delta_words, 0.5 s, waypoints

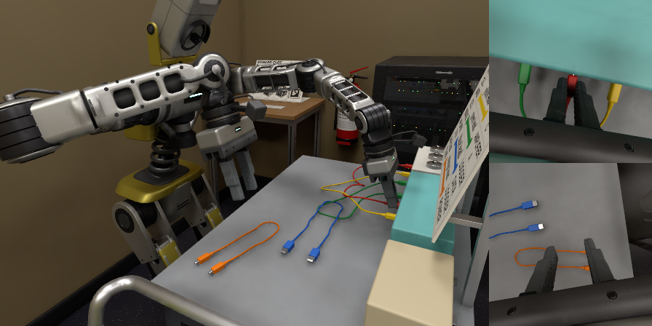R -8 263 547, 26 96 -15, -51 0 -86, 36. L 347 392 720, 29 94 -17, -51 0 -86, 11. Base. Camera 1292, -1 37 93, 100 3 0

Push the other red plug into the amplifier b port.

R right 1 down 1 near 1 tipaway 0 L right 7 near 3 tipright 1 close 11
